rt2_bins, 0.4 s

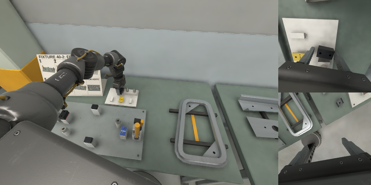R 343 -456 401, 0 0 -100, 0 -100 0, 110. L 625 386 30, -1 0 -100, 100 7 -1, 66. Base. Head 22 50. Camera 122 29 718, 60 24 -77, 38 -93 0

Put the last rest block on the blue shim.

0 128 128 128 128 128 128 0 128 128 128 128 127 128 195 128 128 128 128 128
